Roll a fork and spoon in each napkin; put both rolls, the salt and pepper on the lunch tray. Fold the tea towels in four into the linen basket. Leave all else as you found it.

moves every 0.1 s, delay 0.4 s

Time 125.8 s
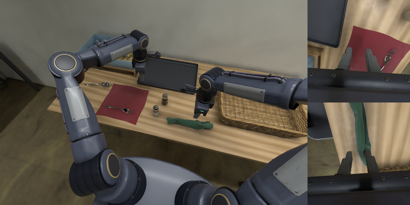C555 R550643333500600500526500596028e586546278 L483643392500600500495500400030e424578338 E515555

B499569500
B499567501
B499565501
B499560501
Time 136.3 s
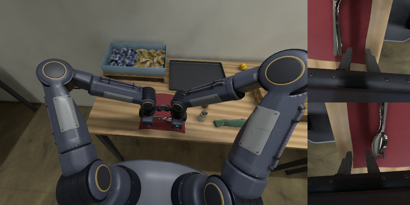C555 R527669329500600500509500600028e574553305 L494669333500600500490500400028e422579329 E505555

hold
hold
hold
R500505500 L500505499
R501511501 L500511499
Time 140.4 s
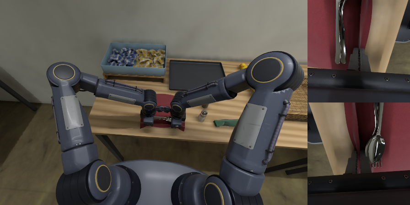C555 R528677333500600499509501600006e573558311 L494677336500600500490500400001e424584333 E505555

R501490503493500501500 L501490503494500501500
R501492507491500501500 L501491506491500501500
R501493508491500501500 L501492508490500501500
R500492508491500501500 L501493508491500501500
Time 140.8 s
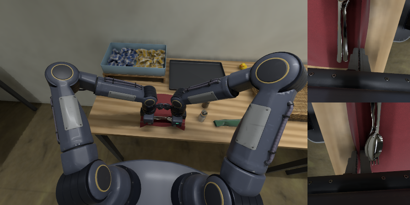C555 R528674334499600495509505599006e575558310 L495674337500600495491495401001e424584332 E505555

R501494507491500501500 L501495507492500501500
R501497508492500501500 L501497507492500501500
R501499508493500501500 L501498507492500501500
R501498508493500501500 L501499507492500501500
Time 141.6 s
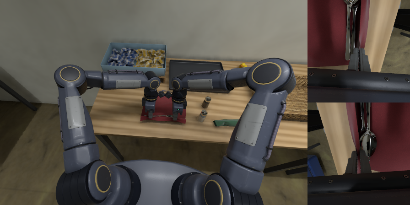C555 R529669341497596471508529595006e579567315 L495669343497596471492470405001e427589335 E505555

R501502510491500501500 L501501510491500501500
R501502509491500501500 L501501509491500501500
R501502508493500501500 L502502509493500501500
R501502508495500501500 L501502508495500501500
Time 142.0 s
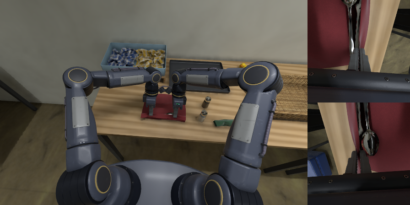C555 R530669345496591458508543590006e577575320 L496669348496591458492458410001e432595338 E505555

R501502507496500500500 L501502507496500501500
R501503507497500500500 L501503507496500501500
R501502508497500500500 L501503507496500501500
R501502507497500501500 L501502507497500500500
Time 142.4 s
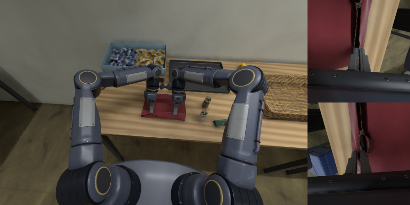C555 R530670349494586449507552585006e575581323 L497670352495586449493449415001e436599339 E505555

R501501504498500500500
hold
R500499499500500500500
hold
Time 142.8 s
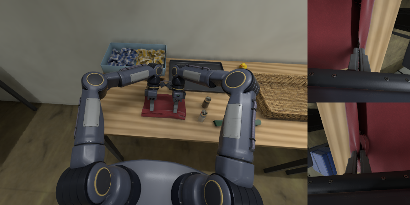C555 R530671352494583444507556582006e572586326 L497671355494582444493443418001e441602340 E505555

hold
R499500502 L501500502
R498499505 L502499505500500500514
R499499504501500500500 L502499503500501500506
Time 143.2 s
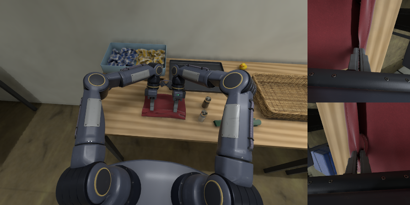C555 R531671353494582443507557582006e571588327 L497672356494582443493443418001e442603341 E505555

R500499501501500500506 L501499501501501500510
R500499499502500500500 L500499500502500500500
R500499499502500500512 L500499500502500500516
R500499500502500500500 L500499499502500500500
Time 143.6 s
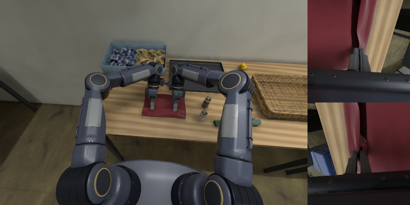C555 R530671355494582443507557582006e570589327 L498672357494582443493443418001e444604341 E505555

R500499500 L500499500502500500512e498503500
R500499504503500499500 L500499505503500499500
R501499508504500499500 L501499509503500499500
R501499511504500499500 L501499511504500500500
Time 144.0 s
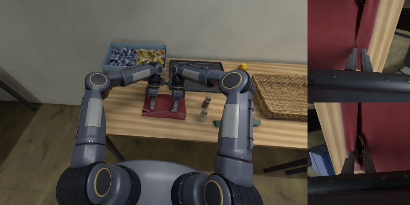C555 R530671355494583445507555583018e571588327 L498671358493584445493445417017e444603341 E505555

R501500511504500500504 L501500510504500500500
R501500511504500500500 L501500511504500499500
R501499510504500499506 L501499511504500499504
R501496511506500499500 L501496511506500499500
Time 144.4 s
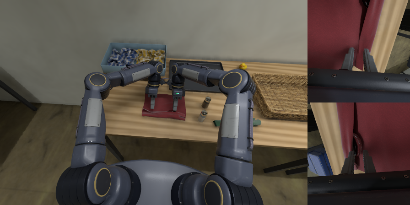C555 R531671358495586449507551586018e570587327 L498671361494586449492449414020e444603341 E505555

R501493510508500499507 L501493510509500499506
R502492510510500499500 L501492510510500499500
R502491510510500499500 L501491510509500499503
R501491511509500499500 L501491511509500499500
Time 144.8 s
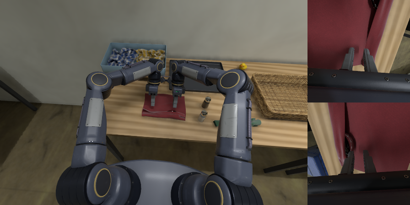C555 R531671363495588454507547588024e569587327 L499671366495589454492453412020e445603341 E505555

R501492512509500499500 L501492511510500499500
R502495514511500499500 L501495514511500499500
R502497517512500499505e504495497 L502498517512500499500
R502499519513500498500 L503499519512500498500
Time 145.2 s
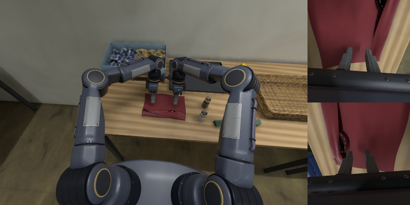C555 R532668369497595468508532594026e570581325 L499668371496595468491468406028e443597340 E505555

R503500519513500498500 L503499519512500498500e497499499
R502499519512500499500 L502499519513499499500
R502498518511500499505 L502499517512500499500
R502498512508500499497 L501499511508500499500
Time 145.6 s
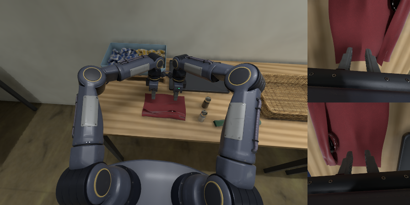C555 R532667375498598482508518598026e571579324 L500667378498598482491482402028e442594339 E505555

hold
hold
hold
hold
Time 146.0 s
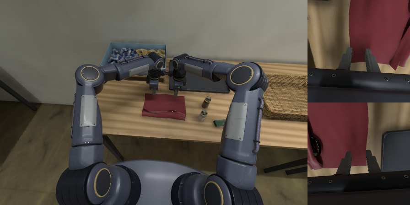C555 R533666383500600499509501600031e571576322 L501667386500600500491500400028e441592338 E505555

hold
hold
hold
L500499499
R499500498
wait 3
R500507498 L500508499
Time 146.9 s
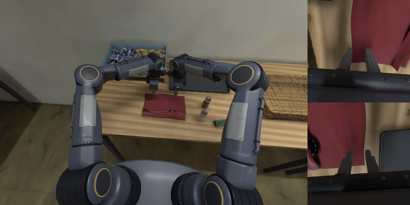C555 R534666384500600500509500600028e571576322 L501667386500600500491500400028e441592338 E505555

R500516497 L500516499
R500521497 L499521499
R500519497 L499518499
R500514497 L500514499
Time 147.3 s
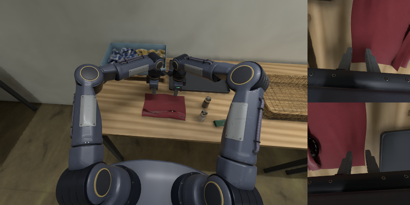C555 R533667383500600500509500600028e571576322 L501667386500600500491500400028e441592338 E505555

R500508499 L500509499
R500505499 L500506499
R500505499 L500504499
L500502499
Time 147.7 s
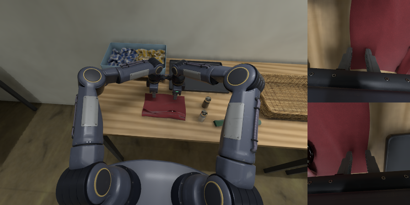C555 R533676382501600500509500600028e571579324 L501676386500600500491500400028e441596339 E505555

L500502499
hold
hold
hold
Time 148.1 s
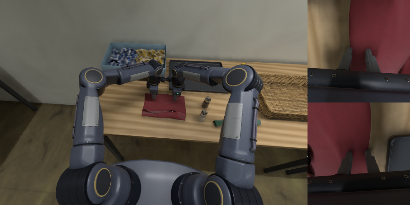C555 R533677383500600500509500600028e570581325 L501678386500600500491500400028e441597340 E505555

R499501499500500500490 L500502499500500500490
R499501499500500500490 L500502499500500500490
R500501499500500500490 L500502499500500500490
hold
R500501498500500500504
L500502498500500500504
R500501498500500500490 L500502497500500500497
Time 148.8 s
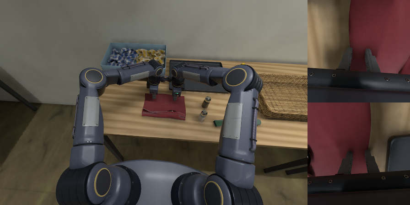C555 R533677383500600500509500600018e570581325 L501677387500600500491500400028e442597340 E505555

R500501496499500500490 L500502496
R500501495499500500490 L499502495499500500491
R500502494500500500492 L499502495e497505501
R500502494500500500494 L499502494500500500490
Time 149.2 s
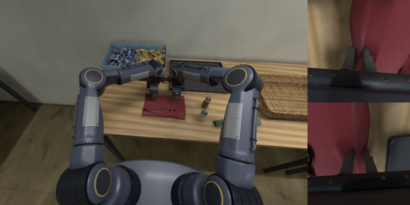C555 R533677383500600501509499600022e571580325 L501677386500600501491501400018e441597340 E505555

R499502494 L499502494500500500497
R499501495499500500494 L499502495
R500501495 L499502496
R500502496500500500495 L499502496500500500494
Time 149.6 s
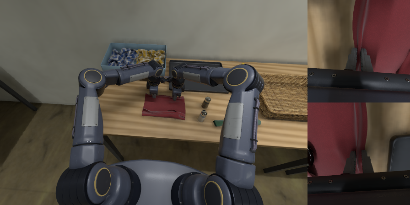C555 R533678381500600500509500600012e571580324 L501678385500600501491501400008e440598340 E505555

hold
L499502497
R501501497
hold
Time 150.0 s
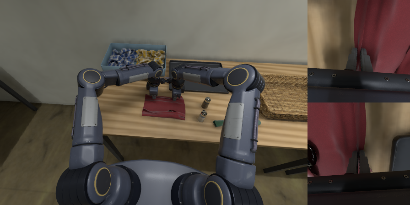C555 R533678380500600500509500600002e571579324 L501678384501600501491501400006e439597340 E505555

hold
hold
hold
hold
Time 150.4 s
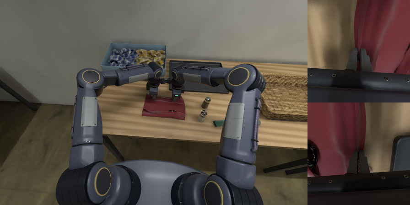C555 R533678380500600500509500600002e571579324 L501678384501600501491501400006e439597340 E505555

R500496497501500499500 L499496496
R500491495 L499491494501500500500
R500486495502500500500 L499487493503500500500
R500485495503500500500 L499485493503500500500
R500483491504500499500 L499483490503500500500
R499482487504500499500e504484488 L499482486504500500500
R498480484504500499500 L498480484504500499500
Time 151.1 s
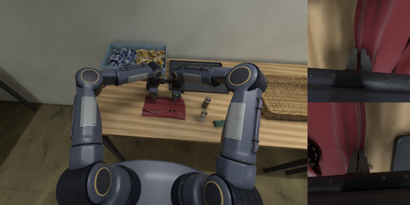C555 R533676378500600501509499600002e572576322 L500676382501600502491502400006e438594338 E505555

R498481483504500500500 L498480484504500499500
R498484483505500500500 L498484484505500500500
R498489484505500499500 L498489484505500500500
R498491484504500499500 L498491484504500499500
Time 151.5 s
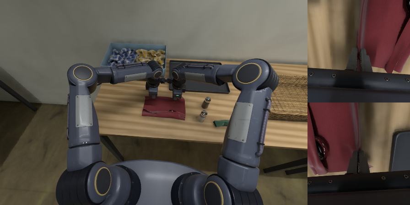C555 R532668375501600507509493599002e573567317 L500669378501600508491508401006e434586336 E505555

R498491484504500499500 L498491484504500499500e491491493
R499491484505500500500 L498491483504500500500
R498491484505500500500 L498491483505500500500
R498494483504500499500 L498494483504500500500
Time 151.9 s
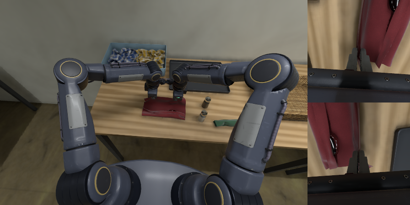C555 R532663369502599514509486599002e574561312 L499663372501599514491514401006e431580333 E505555

R498498482504500499500 L497498482504500499500
R498499482504500500500 L497500482504500499500
R498499482504500500500 L498499481504500500500
R499499482504500499500 L499499481503500500500e498494496
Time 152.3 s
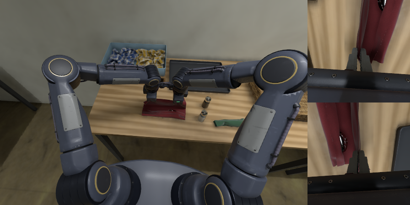C555 R531658362502598521509479597002e573553305 L498659365502598521491521403006e427574328 E505555

R498501482504500499500 L499500482504500500500e497496497
R498505481504500499500 L498505482505500499500e499496497
R498509480505500499500 L498509480505500499500e501496498
R498511480506500499500 L497510479505500500500
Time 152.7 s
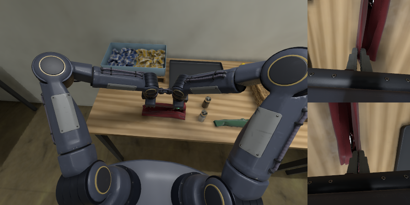C555 R530658355503597526509474596002e572549301 L498658358503596526491526404006e426570326 E505555

R498511480506500499500 L498510480505500500500
R499512482505500500500 L498512483505500499500
R499513486504500500500 L499514486504500499500
R499515489503500500500 L499515488503500500500
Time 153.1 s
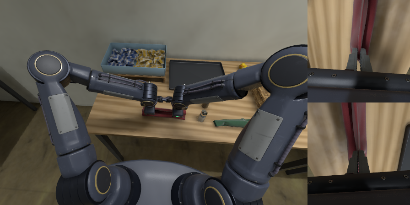C555 R529661346504594533508466594002e566545298 L497661349504594533492534406006e426568325 E505555

R499514489503500499500 L499514489503500500500
R499513487 L498513487
R498510487 L498511486
R499506491 L499507491
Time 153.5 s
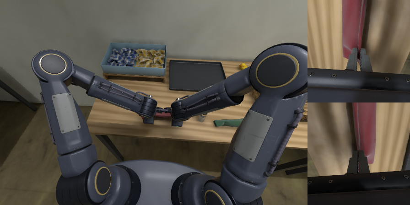C555 R528667340505592540508460591002e561546300 L496667343505592540492540409006e429569327 E505555

hold
hold
hold
hold
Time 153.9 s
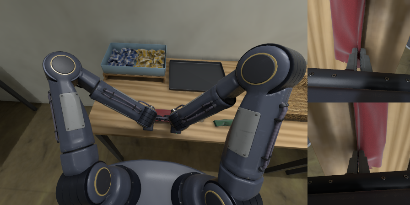C555 R528672335505591542507458590002e558548304 L495672338505591542492542410006e432573329 E505555

R500500496 L500500496501500500500
R500502493 L500501493
R499502491 L499502492
R499502492 L499502493
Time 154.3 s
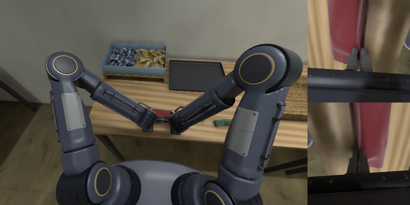C555 R528672335505591542507458590002e558548304 L495673338505591542492542410006e432573329 E505555

R499503492 L499503491e500506503
R500503492500500500514 L499503491e501506504
R500502494500500501506 L499502494
R500500497500500501510 L500500497499500500506
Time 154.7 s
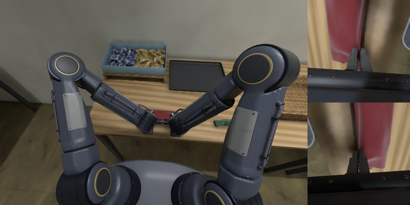C555 R527673332505591542507458590002e558549305 L495673335505590542492543410006e433573330 E505555

R500500498 L500500498
R500499498499500500513 L500499499499500500512
hold
R500499498499500500500 L500499498499500500500
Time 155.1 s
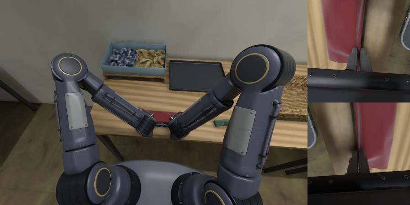C555 R527674330505591542508458591002e558550306 L495675333505591542492542410006e433575331 E505555

R499500494497500500500 L499500494497500501500
R499501490494500500500 L498501489494500501500
R499501487492500501500 L499501487492500501500
R498500487492500501505 L499500487492500501500
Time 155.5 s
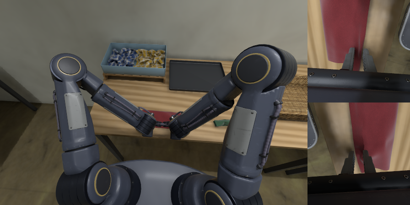C555 R527674329505591540508460591018e558550305 L495675333505591540492541409018e433575331 E505555

R498500487492500501500 L499500488492500501505
R499500488492500501507 L498499488492500501507
R500494491493500501500 L499493491493500501500
R500486495493500501512 L500486495493500501508
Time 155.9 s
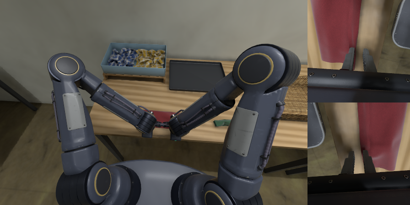C555 R527675325504595532508468594018e558549304 L494675329504595532492532406018e432574330 E505555

R500483497493500501500 L501483497493500500500
R499484497493500501500 L501484498493500500500
R500490498 L500490499
R500496499 L500497499
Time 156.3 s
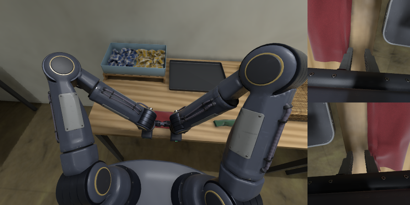C555 R526673321503598522508478597030e559547302 L494673325502598522491522403030e430573329 E505555

hold
hold
R505496506497500500510 L496495508497500501510
R510492514495500500520 L492491517495500501520e484504496
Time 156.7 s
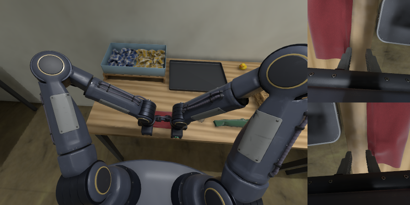C555 R526668321502599514509486599030e567545297 L494668324502599514491514401030e427569326 E505555

R513490518494500501500 L491490522494500501500
R513490517494500501530 L492491521494500501530
R513490517494500501500 L492490521494500501500
R512492517494500501517 L491490520495500500515
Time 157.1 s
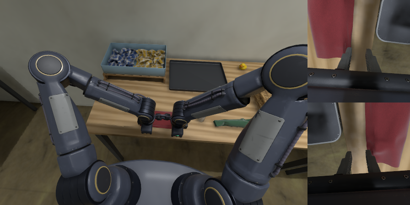C555 R528666324502599510509490599030e571546297 L492666328501599510491510401030e423570325 E505555

R512497518 L490496521497500500500
R513503519499500500504 L490503521499500500504
R513505520 L491506521
R513505520500500499504 L491505520500500501504e495511503
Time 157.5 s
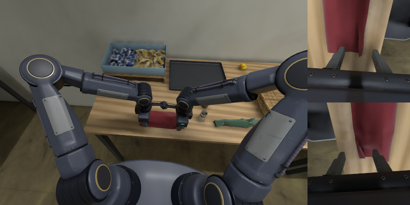C555 R534662332500600501509499600064e578549298 L489662337501600501491501400064e418571323 E505555

R513505520 L490505520e495511504
R512505518 L492505519
R508503511 L495503512501500500500
hold
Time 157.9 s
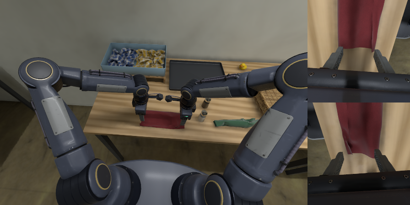C555 R538664339500600499509501600072e581551300 L485664346500600500491500400072e417573324 E505555

hold
hold
R500505500501500500503 L501505500500500500503
R500511500501500500496 L501511501500500500496
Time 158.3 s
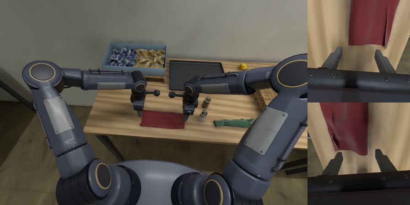C555 R542666346501600499508501600072e582555303 L482666352500600500491500400072e415577325 E505555

R500515499 L502514502
R500514499 L502514502
R500513499 L501513501
R500512499 L500512500
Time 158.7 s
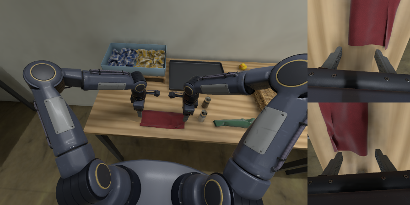C555 R542668346501600500509500600074e582556304 L482668352500600500491500400072e416578326 E505555

R500512499 L500513499
R500512499 L500512499
R500507499 L500507499
R500502499
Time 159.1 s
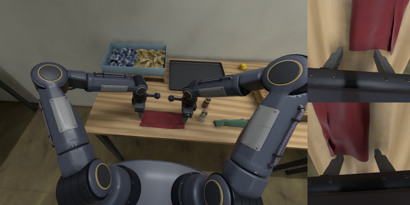C555 R542674346501600500508500600068e581559307 L483674353500600500491500400068e417582328 E505555

hold
hold
hold
R500499499
